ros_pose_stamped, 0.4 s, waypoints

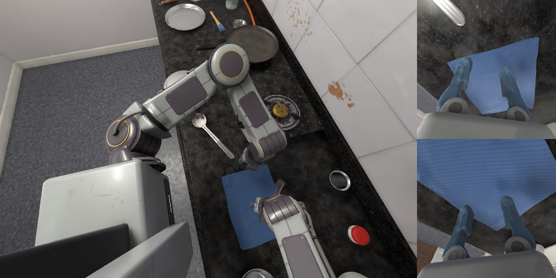R 351 -6 102, 0 0 -100, 86 -51 0, 40. L 362 161 101, -1 0 -100, 86 -50 -1, 40. Base. Camera 173 54 737, 8 35 -93, 97 -23 0
right_pose: {position: {x: 0.3507, y: -0.0055, z: 0.1016}, orientation: {x: -0.868, y: -0.496, z: -0.002, w: 0.000}}
right_gripper: {position: 0.0397}
left_pose: {position: {x: 0.3620, y: 0.1611, z: 0.1013}, orientation: {x: -0.867, y: -0.498, z: 0.003, w: 0.001}}
left_gripper: {position: 0.0404}
base: {forward: 0.0000, left: 0.0000, turn_left: 0.000}

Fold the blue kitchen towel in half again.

right_pose: {position: {x: 0.3097, y: 0.0451, z: 0.1050}, orientation: {x: -0.936, y: -0.352, z: -0.002, w: -0.001}}
left_pose: {position: {x: 0.4328, y: 0.1699, z: 0.1063}, orientation: {x: -0.936, y: -0.352, z: 0.001, w: 0.001}}
base: {forward: 0.0000, left: 0.0001, turn_left: 0.000}
